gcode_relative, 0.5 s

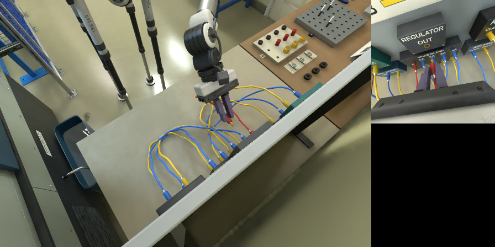R 914 -7 253, 70 -3 -71, -3 -100 0, 14. Base. Camera 1066 -259 769, -35 24 -90, 58 82 -1

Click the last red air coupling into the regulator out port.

G91 G1 X31.7 Y1.9 Z-4.4 A0.3 B-0.3 C2.6 S0.0
